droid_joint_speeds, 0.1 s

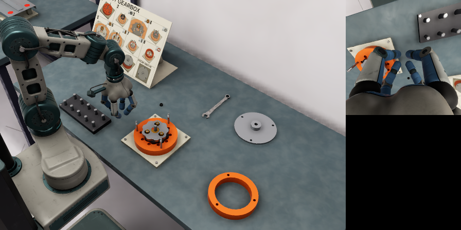R joints -73 95 -6 131 0 55 -54, 355 61 972, 0 -1 -100, 85 53 0, 24, tips 0 -21 158, 21 0 157, 0 22 158, -22 0 158. Torso joints 591. Base. Camera -242 -740 1966, 52 46 -72, 67 -74 0

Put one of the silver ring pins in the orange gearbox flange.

[-0.37, -0.32, 0.01, 0.28, -0.04, -0.32, 0.42, 0.85, 0.000, 0.000, 0.000, 0.000, 0.000, 0.000, 0.000, 0.000, 0.000, 0.000, 0.000, 0.000, 0.000, 0.000, 0.000, 0.00]
